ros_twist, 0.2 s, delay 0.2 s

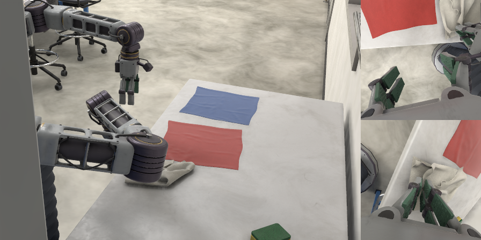R 490 -41 35, 39 -26 -88, 74 -47 47, 8. L 552 150 187, -1 0 -100, -54 -84 0, 95. Camera -47 -1269 889, 44 77 -46, 88 -47 5

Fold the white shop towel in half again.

right_twist: {linear: {x: 0.000, y: 0.000, z: 0.000}, angular: {x: 0.00, y: 0.00, z: 0.00}}
right_gripper: {position: 0.016}
left_twist: {linear: {x: 0.000, y: 0.000, z: 0.000}, angular: {x: 0.00, y: 0.00, z: 0.00}}
left_gripper: {position: 0.095}
